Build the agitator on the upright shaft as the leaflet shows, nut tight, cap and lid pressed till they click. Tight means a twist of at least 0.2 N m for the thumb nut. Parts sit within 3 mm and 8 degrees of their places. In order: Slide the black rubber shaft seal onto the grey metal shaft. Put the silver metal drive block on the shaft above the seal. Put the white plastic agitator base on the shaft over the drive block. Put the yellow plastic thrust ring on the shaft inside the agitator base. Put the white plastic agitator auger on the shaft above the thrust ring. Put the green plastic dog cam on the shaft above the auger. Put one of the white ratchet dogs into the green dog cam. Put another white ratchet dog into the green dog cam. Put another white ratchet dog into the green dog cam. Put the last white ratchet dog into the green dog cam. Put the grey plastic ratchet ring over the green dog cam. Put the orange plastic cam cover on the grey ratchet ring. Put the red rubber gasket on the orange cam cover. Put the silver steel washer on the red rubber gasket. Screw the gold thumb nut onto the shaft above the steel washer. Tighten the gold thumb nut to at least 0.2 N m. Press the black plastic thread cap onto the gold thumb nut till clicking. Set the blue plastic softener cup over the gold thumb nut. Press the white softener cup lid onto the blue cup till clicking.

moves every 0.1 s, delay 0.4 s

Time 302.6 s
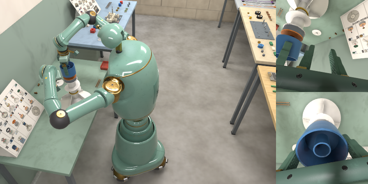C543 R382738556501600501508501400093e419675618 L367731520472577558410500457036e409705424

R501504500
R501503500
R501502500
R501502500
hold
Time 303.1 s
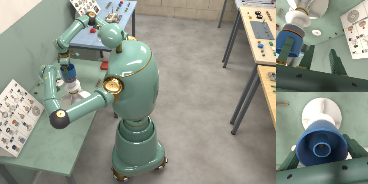C543 R382742556501600501508501400093e418676618 L367731520472577558410500457036e409705424

hold
R501500501
hold
R501501501
hold
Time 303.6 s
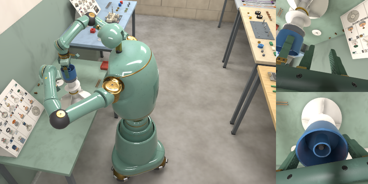C543 R382743556501600501508501400093e418677618 L367731520472577558410500457036e409705424

R500502501
hold
hold
hold
hold
R501500500
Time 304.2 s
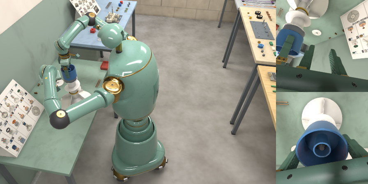C543 R382744556501600501508501400093e418677619 L367731520472577558410500457036e409705424

hold
R500501500
hold
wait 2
R501501500
R501502500
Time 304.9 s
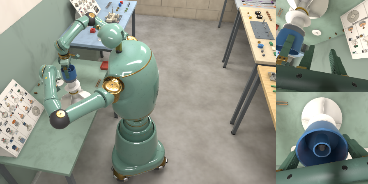C543 R382744556501600500508500400093e418677619 L367731520472577558410500457036e409705424

R501503500
hold
R501504500
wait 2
R501502500
R501500500
R501499500
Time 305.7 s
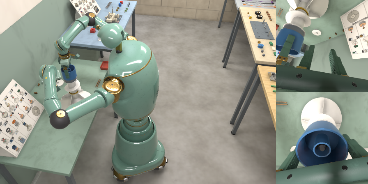C543 R382744556501600500508499400093e418678619 L367731520472577558410500457036e409705424

hold
R500499499
hold
hold
R501500500
R501501500
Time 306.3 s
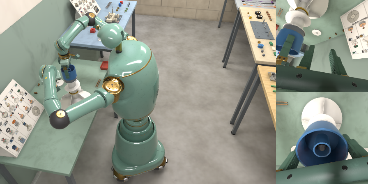C543 R382744556501600501508501400093e418677618 L367731520472577558410500457036e409705424

R501502500
hold
R501501500
hold
hold
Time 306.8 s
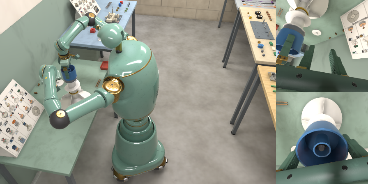C543 R382744556501600501508501400093e418678618 L367731520472577558410500457036e409705424

R500500500500500500515
hold
R501499500
R501498499
R500491500
R500483500
R500474501
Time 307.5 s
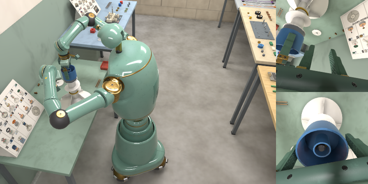C543 R382744556501600501508501400108e418678618 L367731520472577558410500457036e409705424

R499469503
R492474514500501501500
R485484526500501502500
R479492534500502503500
R477498537500503504500
